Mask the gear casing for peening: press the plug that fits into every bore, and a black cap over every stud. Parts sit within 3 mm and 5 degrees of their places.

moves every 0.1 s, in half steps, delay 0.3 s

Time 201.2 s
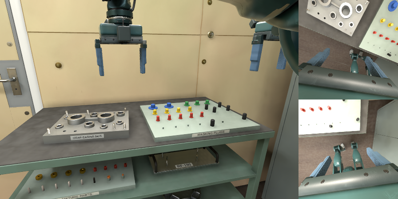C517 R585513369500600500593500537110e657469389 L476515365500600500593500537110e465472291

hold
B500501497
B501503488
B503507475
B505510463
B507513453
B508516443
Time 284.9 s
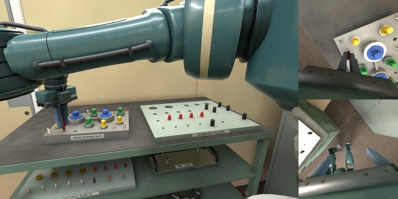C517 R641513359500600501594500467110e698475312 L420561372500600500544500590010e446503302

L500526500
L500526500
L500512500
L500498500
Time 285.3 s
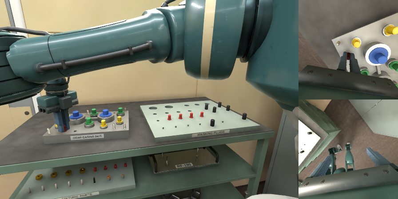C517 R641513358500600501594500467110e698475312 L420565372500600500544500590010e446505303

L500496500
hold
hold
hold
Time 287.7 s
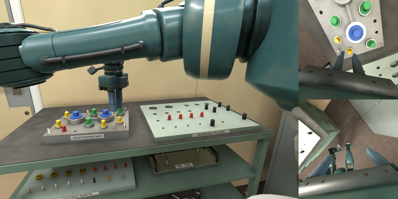C517 R641513359500600501594500467110e698474312 L469551388500600500544500590024e442501318

L604500532e511474603
L604502532
L601506530
L593518527
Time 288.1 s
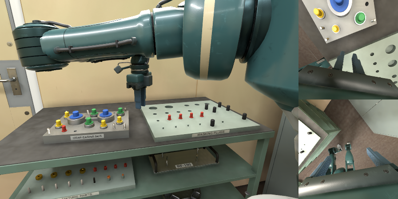C517 R641513358500600500594500467110e698475312 L492551395500600500544500590024e442496339

L580528525
L555532517
L527530509
L510518503
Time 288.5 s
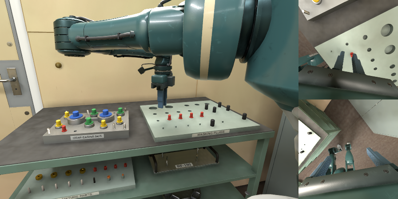C517 R641513359500600501594500467110e698475312 L512554401500600500544500590024e450489361

hold
hold
L499522502
L499542502
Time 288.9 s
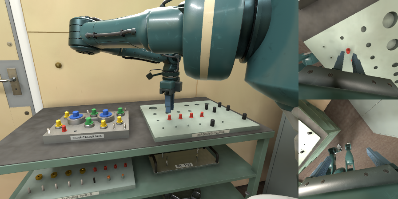C517 R641513359500600501594500467110e698475312 L516558403500600500544500590024e452489365

L500542500
L500528500500500500476
L500516500
L500508500
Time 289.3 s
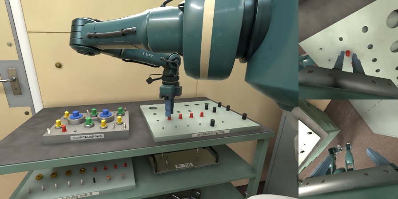C517 R641513359500600501594500467110e698475312 L516565403500600500544499590024e453490367

L500504500
hold
hold
hold
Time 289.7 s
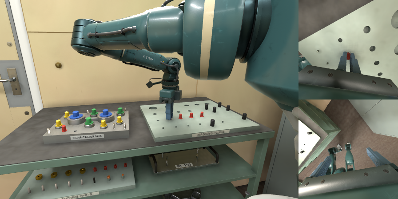C517 R641513358500600501594500467110e698475312 L516567403500600501544499590010e453490367

hold
L500484500
L496462500
L476440502
L450432504
L424440505
L406454508
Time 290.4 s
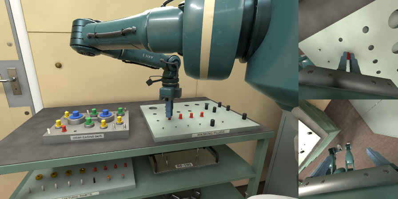C517 R641513359500600500594500467110e698475312 L515562403500600501544499590010e451489363

L396468510
L394478509e484528436
L391488509
L390494511
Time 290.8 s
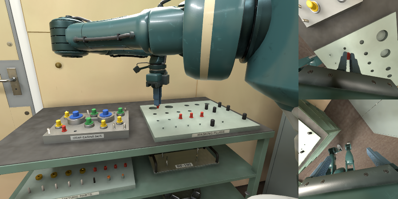C517 R641513359500600501594500467110e698475312 L497550404501600500544499590010e444492348

L389498508
L393500510
L390500511e498512478
L390500511
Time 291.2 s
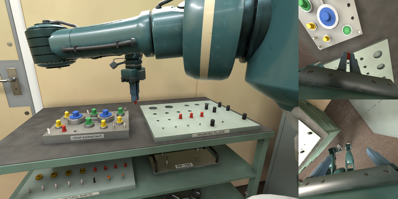C517 R641513359500600501594500467110e698475312 L474547406501600500544499590010e442497336

L392502512
L391504509
L393510510e501500510
L395518511e503502515
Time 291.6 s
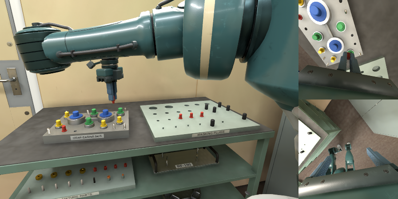C517 R641513359500600501594500467110e698475312 L450547407501600500544500590010e442498333

L404530512
L418538511
L445540508
L472536505
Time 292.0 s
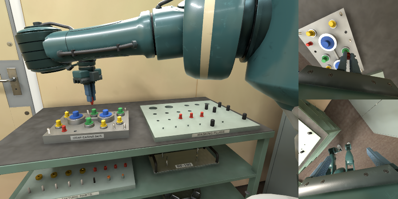C517 R641513359500600501594500467110e698475312 L427550409501600500544500590010e442497336

L491520504
L497506501
hold
hold
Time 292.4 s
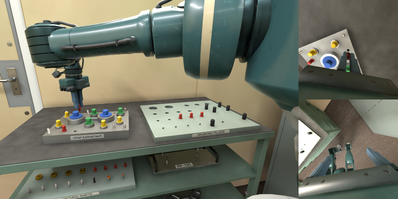C517 R641513359500600501594500467110e698475312 L417558410501600500544500590010e443496340

L502508501
L503518499
L503524499
L500526500
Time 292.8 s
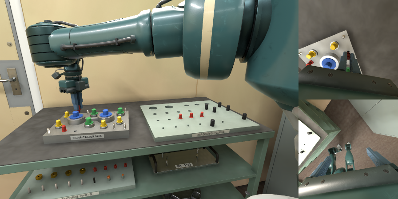C517 R641513359500600501594500467110e698475312 L417558410500600500544500590010e443496340

L499526502
L500528500
L500524500
L500526500
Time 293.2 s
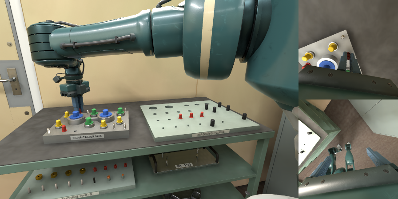C517 R641513359500600501594500467110e698475312 L417564410500600500544500590010e443496341

L500512500
L500498500
L500494500
hold
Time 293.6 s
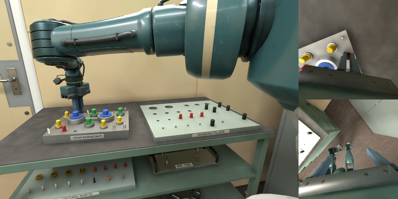C517 R641513358500600501594501467110e698475312 L417564410500600500544500590010e443495341

hold
hold
L502494501500500500514
hold
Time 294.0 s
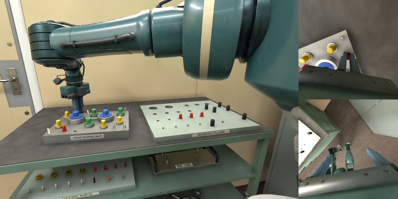C517 R641513359500600500594500467110e698475312 L417564410500600500544500590010e443495341

hold
hold
L498498499e500508500
L500482500
L505464499
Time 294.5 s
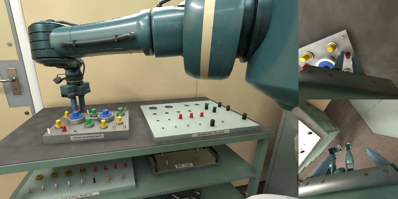C517 R641513359500600501594500467110e698475312 L417563410500600500544500590024e443495341

L529452498
L559452497
L585462496
L598478494e498512478
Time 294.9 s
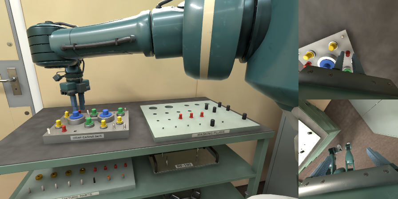C517 R641513359500600500594500467110e698475312 L418558410500600500544500590024e442496338

L605492493
L607498494
L607500494
L609500495e501502510
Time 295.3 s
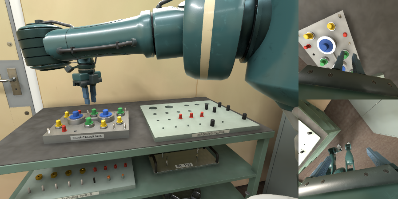C517 R641513359500600501594500467110e698474312 L437551409500600500544500590024e442498334

L609502495
L607502494
L608502492
L608500492
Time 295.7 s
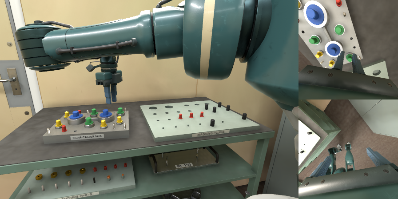C517 R641513359500600500594500467110e698475312 L460551408500600500544500590024e442497336

L607500494
L607500494
L607500494
L607500494
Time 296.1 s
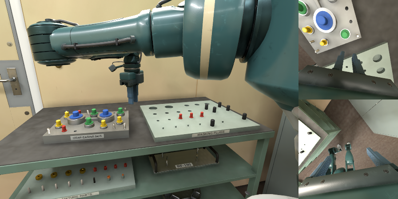C517 R641513359500600501594500467110e698475312 L483551407500600500544500590024e444493345

L606502496
Re501500498 L604508495e546472581
L597518495
L583526496
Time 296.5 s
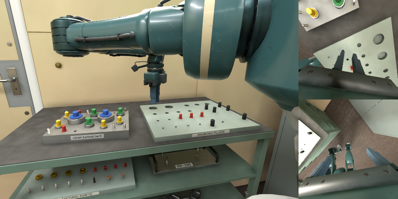C517 R641513359500600501594500467110e698475312 L506551406500600500544500590024e450489361

L555532497
L528530500
L510518499
hold
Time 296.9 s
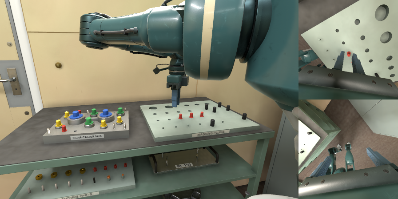C517 R641513359500600501594500467110e698474312 L526555406500600500544500590024e460485376

L500500500
hold
L499504502
L500522500
